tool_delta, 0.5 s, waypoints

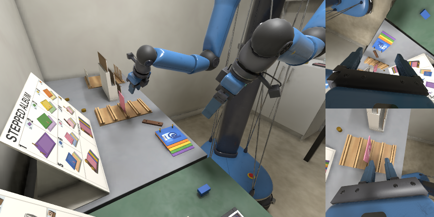R -131 312 725, -33 80 49, 65 -19 74, 30. L 169 242 441, -27 91 32, -64 8 -76, 94. Base. Camera 458, 1 50 87, 100 -2 0

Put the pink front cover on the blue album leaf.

R547475530509442537500 L500500500 B500500500
